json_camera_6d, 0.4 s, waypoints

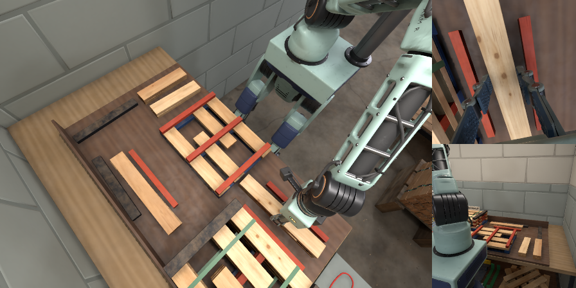R 195 203 650, -8 41 91, 70 -63 34, 44. Base. Camera 1535, 8 -42 -91
{"arm": {"position": [0.195, 0.203, 0.650], "rotation": [-0.711, -0.663, 0.234, 0.698, -0.628, 0.343], "gripper": 0.044}, "base": [0.000, 0.000, 0.000]}

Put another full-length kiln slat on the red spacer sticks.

{"arm": {"position": [0.176, 0.161, 0.595], "rotation": [-0.711, -0.663, 0.235, 0.699, -0.628, 0.344], "gripper": 0.035}, "base": [0.000, 0.000, 0.000]}
